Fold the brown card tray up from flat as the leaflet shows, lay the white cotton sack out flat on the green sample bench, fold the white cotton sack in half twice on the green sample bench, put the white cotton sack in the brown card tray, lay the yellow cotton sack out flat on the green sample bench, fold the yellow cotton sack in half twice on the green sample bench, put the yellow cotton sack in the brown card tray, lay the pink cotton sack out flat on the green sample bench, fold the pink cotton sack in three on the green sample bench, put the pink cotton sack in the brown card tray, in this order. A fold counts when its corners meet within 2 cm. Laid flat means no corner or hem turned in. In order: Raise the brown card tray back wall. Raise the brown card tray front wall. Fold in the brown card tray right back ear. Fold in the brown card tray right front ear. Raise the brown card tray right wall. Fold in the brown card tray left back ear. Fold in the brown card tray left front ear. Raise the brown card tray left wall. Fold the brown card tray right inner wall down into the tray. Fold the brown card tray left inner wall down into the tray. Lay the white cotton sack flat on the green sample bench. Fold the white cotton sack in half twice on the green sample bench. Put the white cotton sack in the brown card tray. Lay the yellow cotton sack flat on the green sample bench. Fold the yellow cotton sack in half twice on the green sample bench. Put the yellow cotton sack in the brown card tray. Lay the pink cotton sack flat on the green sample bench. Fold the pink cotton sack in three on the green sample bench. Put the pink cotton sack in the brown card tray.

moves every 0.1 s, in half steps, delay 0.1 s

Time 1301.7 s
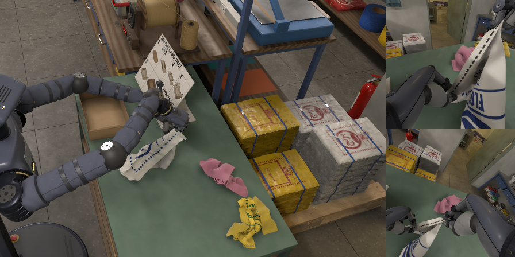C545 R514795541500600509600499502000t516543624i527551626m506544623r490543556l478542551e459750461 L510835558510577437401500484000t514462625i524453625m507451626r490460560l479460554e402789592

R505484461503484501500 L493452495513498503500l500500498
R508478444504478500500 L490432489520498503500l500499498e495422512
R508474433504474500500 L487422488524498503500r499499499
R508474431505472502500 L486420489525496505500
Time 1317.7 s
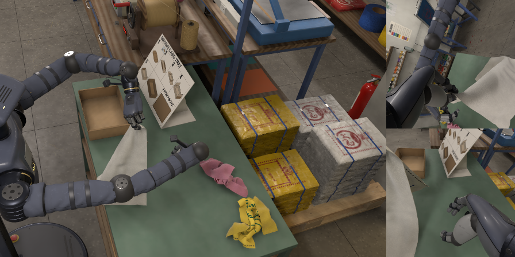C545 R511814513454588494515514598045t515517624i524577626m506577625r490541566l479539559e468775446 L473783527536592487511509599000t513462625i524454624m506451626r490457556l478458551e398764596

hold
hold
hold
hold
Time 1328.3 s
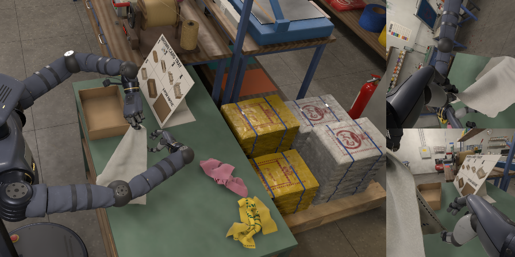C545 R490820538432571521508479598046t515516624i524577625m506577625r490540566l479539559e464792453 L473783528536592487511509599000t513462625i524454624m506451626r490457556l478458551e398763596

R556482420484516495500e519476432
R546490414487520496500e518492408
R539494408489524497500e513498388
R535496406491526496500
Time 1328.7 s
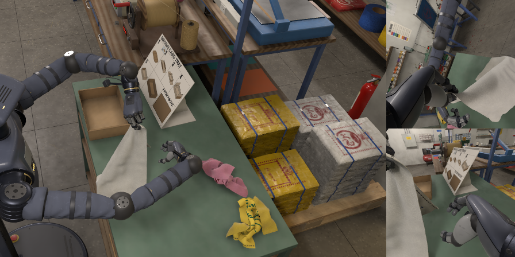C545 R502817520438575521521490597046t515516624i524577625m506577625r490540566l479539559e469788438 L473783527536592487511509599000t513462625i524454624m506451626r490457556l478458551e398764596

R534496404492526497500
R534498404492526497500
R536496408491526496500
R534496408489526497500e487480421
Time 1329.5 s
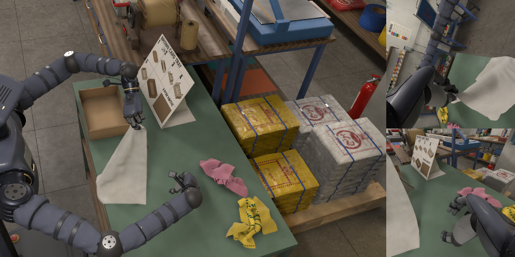C545 R516816482452582532555499584046t515516624i524577625m506577625r490540566l479539559e465785400 L473782527536592487511509599000t513462625i524454624m506451626r490457556l478458551e398764596

hold
hold
hold
hold
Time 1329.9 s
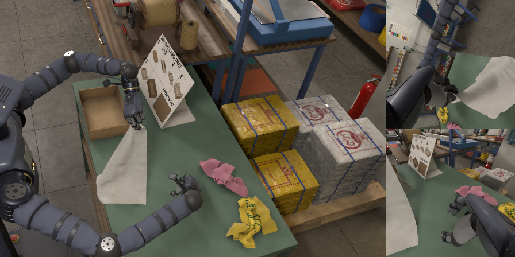C545 R517816481453582532556500583046t515516624i524577625m506577625r490540566l479539559e464785398 L473783527536592487511509599000t513462625i524454624m506451626r490457556l478458551e398764596

R500496500 L499496498
R500488500e501486502 L500488500e502490499
R498476501e501472502 L500476500e502476499
R498466501e500464500 L498466501e500464500
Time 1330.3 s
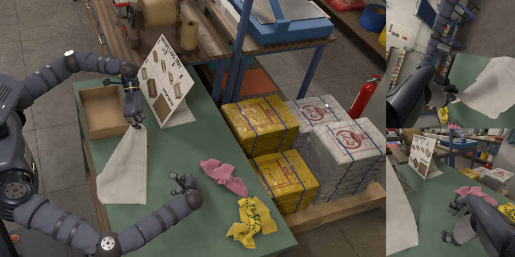C545 R517814480453582532556500583046t515516624i524577625m506577625r490540566l479539559e464784398 L473780527536592487511509599000t513462625i524454624m506451626r490457556l478458551e398763596

R498458501e501460502 L497458499e500458500
R500448500e501452502 L500448500e501454497
R500444500e501450502 L500446500e503452496
R499450498e500454500 L498450501e502454499
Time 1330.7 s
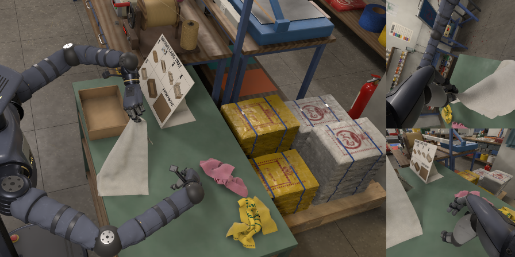C545 R517804481453582532556500583046t515516624i524577625m506577625r490540566l479539559e464774398 L473770527536592487511509599000t513462625i524454624m506451626r490457556l478458551e399754596

R499454498e500456500 L498456501e500454500
R500454500e501454502 L500454500e500454500
R500456500e501454502 L500454500e502454499
R500456500e501456502 L500456500e500454500
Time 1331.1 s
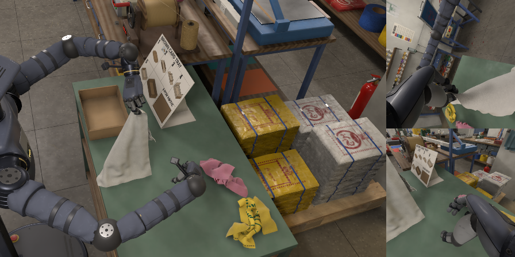C545 R517794481453582532556500583046t515516624i524577625m506577625r490540566l479539559e464764398 L473760527536592487511509599000t513462625i524454624m506451626r490457556l478458551e399744596

R500454500e501454502 L500456500e500454500
R498454501e501454502 L500454500e500456500
R498456501e500454500 L498454501e502456499
R500456500e500456500 L498456501e500454500
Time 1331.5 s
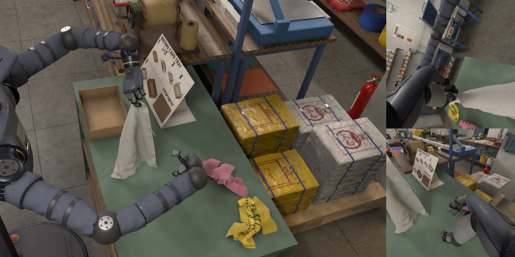C545 R517784481453582532556500583046t515516624i524577625m506577625r490540566l479539559e464754398 L473750527536592487511509599000t513462625i524454624m506451626r490457556l478458551e399734596

R500454500e501456502 L500454500e500454500
R500456500e501456502 L499456498e502456499
R500456500e500456500 L499458498e500456500
R500462500e500458500 L500462500e500458500
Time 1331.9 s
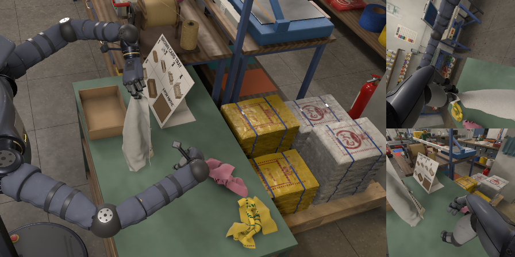C545 R517774481453582532556500583046t515516624i524577625m506577625r490540566l479539559e464745398 L473741527536592487511509599000t513462625i524454624m506451626r490457556l478458551e399724596

R500470500e500462500 L498468501e498464501
R499480498e500476500 L498480501e498476501
hold
hold
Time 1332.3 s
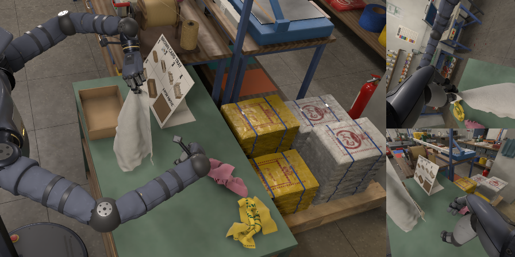C545 R517769480453582532556499583046t515516624i524577625m506577625r490540566l479539559e464737398 L473735527536592487511509599000t513462625i524454624m506451626r490457556l478458551e398716596

hold
hold
L500498500
R498498501
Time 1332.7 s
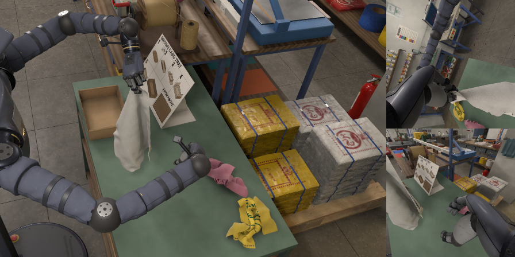C545 R517769480453582532556500583046t515516624i524577625m506577625r490540566l479539559e464737398 L473735527536592487511509599000t513462625i524454624m506451626r490457556l478458551e398716596

R496502497500502500500 L500500500500496500500
R494510492498506501500 L505500502499486503500
R489518483498512501500 L511498503498472505500
R484526477500518500500 L516498505498460505500
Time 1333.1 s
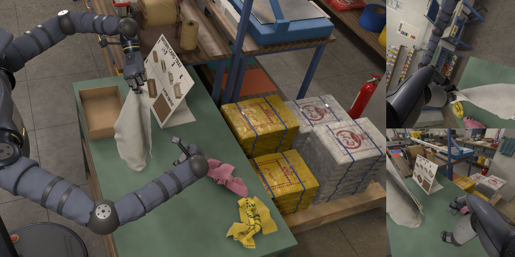C545 R516770479453582533558500581046t515516624i524577625m506577625r490540566l479539559e463737396 L474735528536593490504510599000t513462625i524454624m506451626r490457556l478458551e398716597

R478530471502520499500 L519500506498452505500
R476530470500522500500 L521500505499448507500e487466502
R477530472500522500500 L522500507497448508500e490462498
R477532473500522500500 L522500509496448506500e495462494
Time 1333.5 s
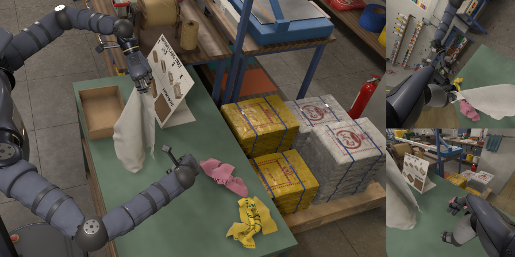C545 R512776474459582539569500573046t515516624i524577625m506577625r490540566l479539559e457739385 L478736529533594500472510596000t513462625i524454624m506451626r490457556l478458551e396711597

R479532472500520500500 L522500509498448505500
R478532471500520500500 L522500507498448505500
R478530471500522500500 L522500507497448508500
R477532472501522502500 L522500507497450508500
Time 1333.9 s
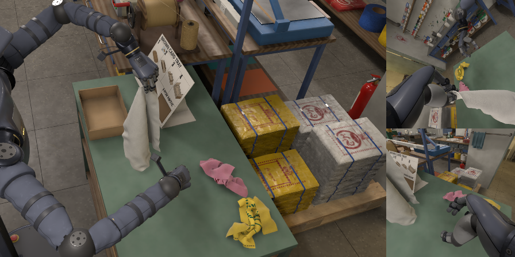C545 R507784468467582546581500559046t515516624i524577625m506577625r490540566l479539559e450739375 L483736532525596511434509574000t514462625i524454624m506451626r490457556l478458551e395703595

R477530473500522500500 L522500509498448505500
R477532473500520500500 L523502511496448506500e514464470
R476528479500520500500 L523500511494448505500
R475524486501520502500 L524500512492448502500
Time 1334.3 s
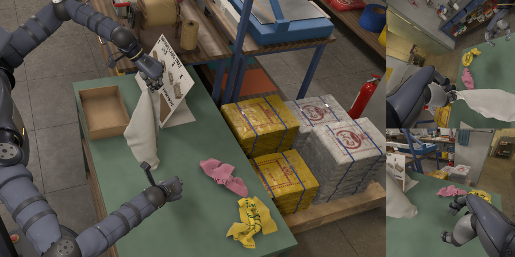C545 R503791462474582551589500545046t515516624i524577625m506577625r490540566l479539559e443738367 L488736534514598516410506543000t514462625i524453625m506451626r490457556l478458551e398696590

R474520493503518501500 L524502512491450500500
R473518496502518499500 L525502514490450498500
R474518498500520500500 L525502514489448497500
R472518498501518502500 L524502512487448497500e518484469
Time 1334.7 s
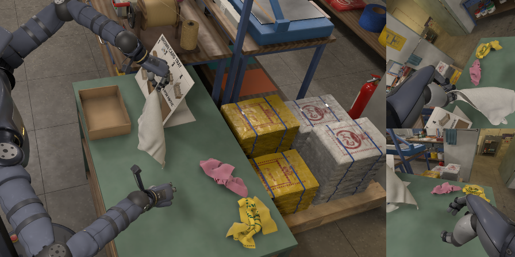C545 R497795461482582555595500532046t515516624i524577625m506577625r490540566l479539559e438737363 L493737536509599513400508506000t514461625i524453625m506451626r490457556l478458551e401693584

R473518496503518501500 L525502514488450499500
R473518496503520501500 L525502514490450498500
R473518496503520501500 L524504512490448498500
R473518496502518499500 L524504512487450497500
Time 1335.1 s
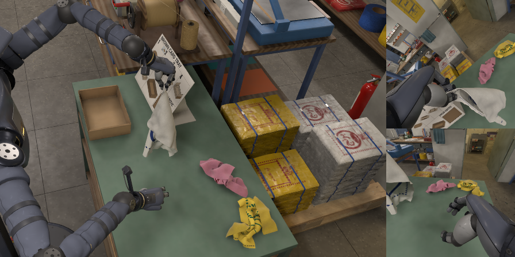C545 R491799460489580558598500518046t515516624i524577625m506577625r490540566l479539559e434738361 L498737539506600507406508467000t515461625i524453625m506452626r490457556l478458551e406691577

R473520496500518500500 L523502515487450497500
R472518498503518501500 L523502515490450498500e527500457
R474518498503518501500 L523504515490450498500e529502451
R473518496502518499500 L524502512490450498500
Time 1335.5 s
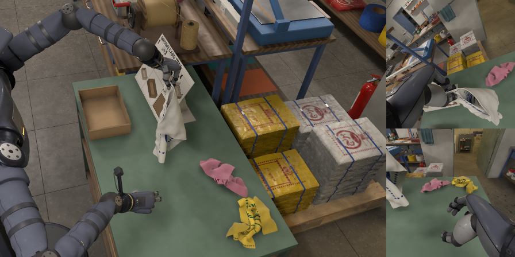C545 R486803459496580560600500506046t515516624i524577625m506577625r490540566l479539559e432739359 L503738542506600501422505437000t515461625i525453625m506452626r490457556l478458551e412691569

R477514498502516499500 L522502511490456498500
R484510499503512501500 L516504510493470499500
R491506500501506502500 L511506508497482499500
R495502503500502500500 L507506505
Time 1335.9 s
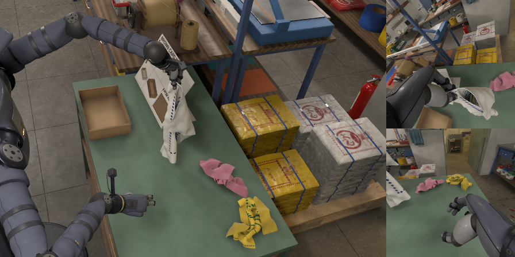C545 R482806459504579562600500494046t515516624i524577625m506577625r490540566l479539559e431742359 L508739544507600496447500415000t515461625i525452625m506452626r490457556l478458551e417694560

R498500501 L506506504
L506508504
L505506502500500500500
L505504502
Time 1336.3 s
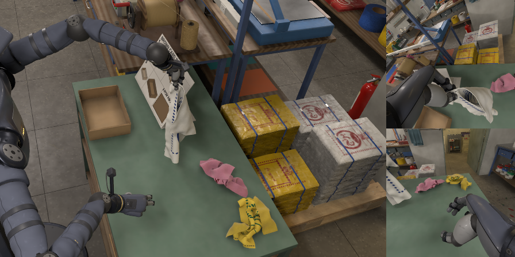C545 R482806459504579562600500493046t515516624i524577625m506577625r490540566l479539559e431742359 L510741545507600496448500414000t515461625i525452625m506452626r490457556l478458551e419696559

L503502501
hold
L500500500
hold
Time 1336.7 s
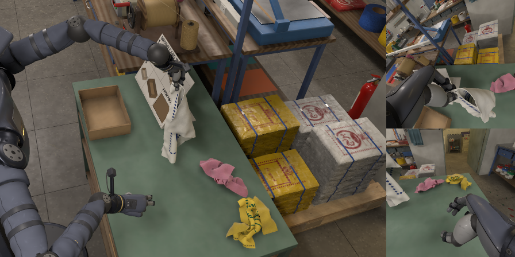C545 R482806459504579561600500493046t515516624i524577625m506577625r490540566l479539559e431742359 L510741545507600496448500414000t515461625i525452625m506452626r490457556l478458551e419696558

hold
hold
hold
hold
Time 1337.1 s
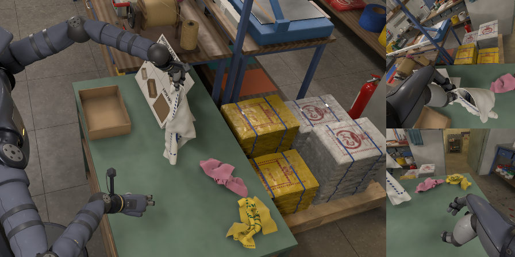C545 R482806459504579561600500493046t515516624i524577625m506577625r490540566l479539559e431742359 L510741545507600496448500414000t515461625i525452625m506452626r490457556l478458551e419697558

R498502501
hold
hold
hold
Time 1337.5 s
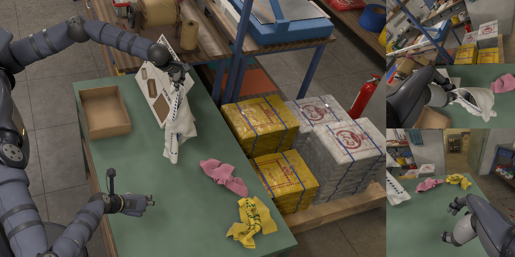C545 R482807459504579561600500493046t515516624i524577625m506577625r490540566l479539559e431742359 L510741545507600496448500414000t515461625i525452625m506452626r490457556l478458551e419697558

hold
hold
hold
hold
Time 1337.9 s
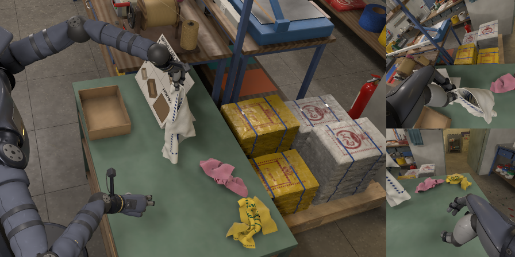C545 R482807459504579561600500493046t515516624i524577625m506577625r490540566l479539559e431742359 L510741545507600496448500414000t515461625i525452625m506452626r490457556l478458551e419697558

hold
hold
hold
R500486518502506499500t500498500i500503500m500502500
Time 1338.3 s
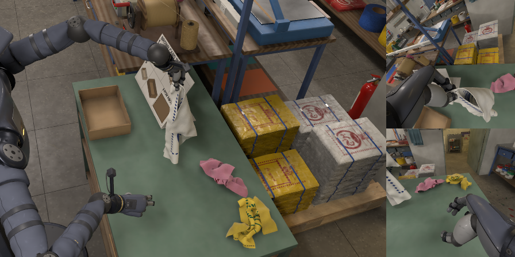C545 R482807459504579561600500493046t515516624i524577625m506577625r490540566l479539559e431742359 L510741545507600496448500414000t515461625i525452625m506452626r490457556l478458551e419697558

R499472541504512500500
R499458568508518498500e543534541
R501446585510522497500
R501440594510524497500
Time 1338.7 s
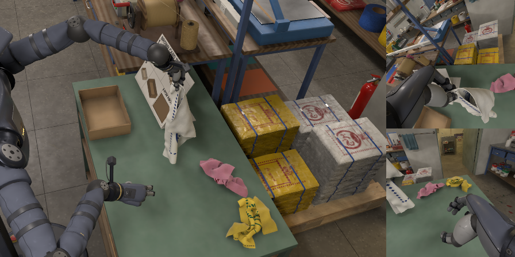C545 R482799469512576564599499483050t515515624i524579625m506579625r490540566l479539559e436746364 L510741545507600496448500414000t515461625i525452625m506452626r490457556l478458551e419696558

R499442595510524497500
R500446592512522496500e563550605
R504452588512522496500e555542609
R512464581510520497500e544536608
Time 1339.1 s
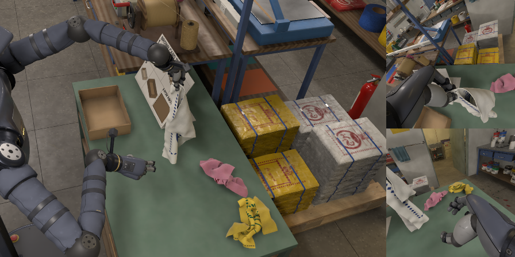C545 R483787490524570567594500466050t515514624i524579625m506579625r490540566l479539559e450758383 L510741545507600496448500414000t515461625i525452625m506452626r490457556l478458551e419696558

R517476577509518495500e532530603
R520480575509516495500e525522597
R519482573509516495500e519518594
R517484559507514496500e512512577
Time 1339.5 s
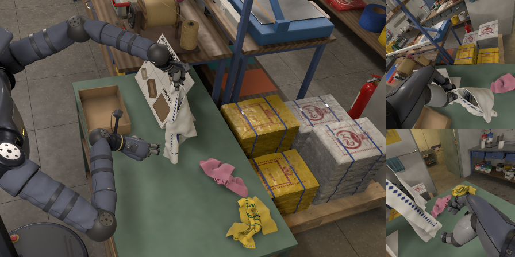C545 R487782505534565568589500455050t515514624i524579625m506579625r490540566l479539559e458765405 L510741545507600496448500414000t515461625i525452625m506452626r490457556l478458551e419696558

R510490542505510497500e507506553
R506492520e503502528
hold
R499500498 L499498498
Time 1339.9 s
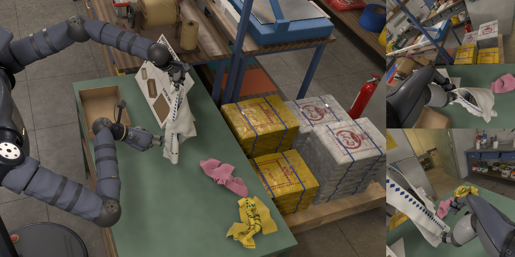C545 R490779514540562567586500448050t515514624i524579625m506579625r490540566l479539559e460766418 L510741545507600496448500414000t515461625i525452625m506452626r490457556l478458551e419696558

hold
hold
hold
hold
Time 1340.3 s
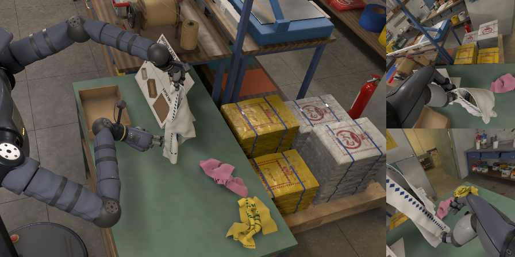C545 R489779514540562567586500449050t515514624i524579625m506579625r490540566l479539559e460766418 L510741545507600496448500414000t515461625i525452625m506452626r490457556l478458551e419696558

hold
hold
hold
hold
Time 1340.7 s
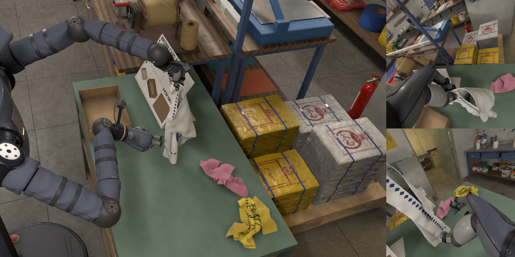C545 R489779514540562567586500449050t515514624i524579625m506579625r490540566l479539559e460767418 L510741545507600496448500414000t515461625i525452625m506452626r490457556l478458551e419696558

hold
hold
hold
hold
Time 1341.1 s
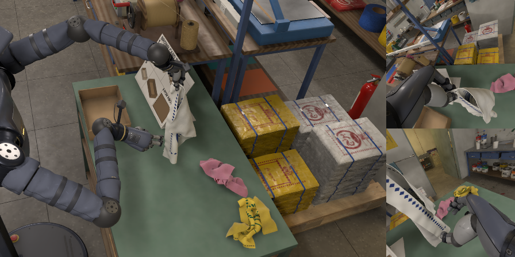C545 R489779514540562567586500449050t515514624i524579625m506579625r490540566l479539559e460767418 L510741545507600496448500414000t515461625i525452625m506452626r490457556l478458551e419696558

hold
hold
hold
R511502508
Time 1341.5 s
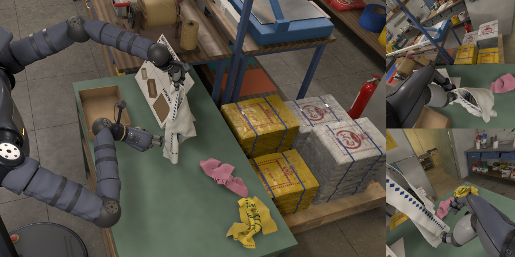C545 R489779514540562567586500449050t515514624i524579625m506579625r490540566l479539559e460767418 L510741545507600496448500414000t515461625i525452625m506452626r490457556l478458551e419696558

R522504516
R533506526
R543510532
R547510535e506492526
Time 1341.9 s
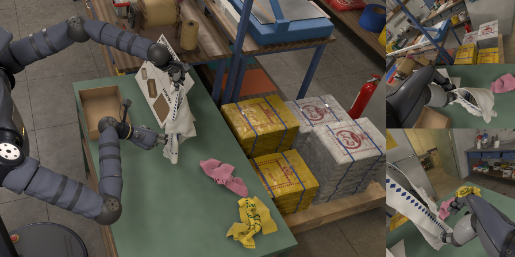C545 R495781518540562567586500449050t515514624i524579625m506579625r490540566l479539559e460767420 L510741545507600496448500414000t515461625i525452625m506452626r490457556l478458551e419696558

R543508532e506490526
R537504524e505492522
R531502516e504494516
R528502511
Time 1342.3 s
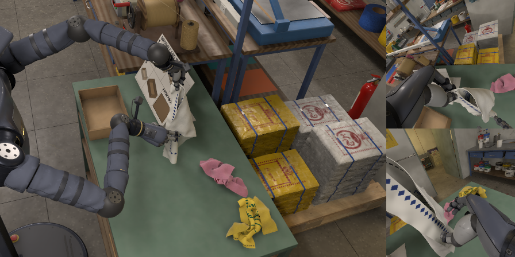C545 R504782525540562567586500449050t515514624i524579625m506579625r490540566l479539559e461765426 L510741545507600496448500414000t515461625i525452625m506452626r490457556l478458551e419696558

R527500509
R524498508
R524498508
R522500507
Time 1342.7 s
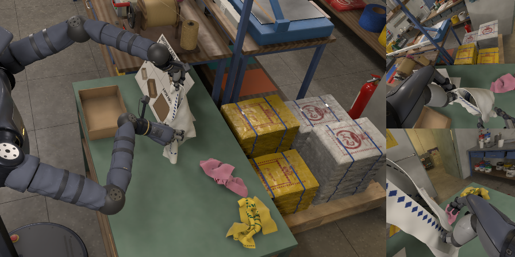C545 R510782527540562567586500449050t515514624i524579625m506579625r490540566l479539559e462764428 L510741545507600496448500414000t515461625i525452625m506452626r490457556l478458551e419696558

R515500503
hold
hold
hold
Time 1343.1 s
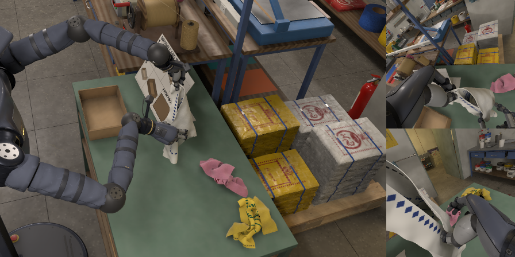C545 R513782527540562567586500449050t515514624i524579625m506579625r490540566l479539559e462764429 L510741545507600496448500414000t515461625i525452625m506452626r490457556l478458551e419696558

hold
hold
hold
R500500500
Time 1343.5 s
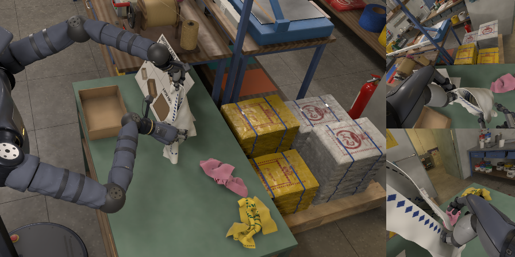C545 R513782527540562567586500449050t515514624i524579625m506579625r490540566l479539559e462764429 L510741545507600496448500414000t515461625i525452625m506452626r490457556l478458551e419696558

hold
Rt500502500i499499500m500499500
Rt500506500i499495500m500496500
hold
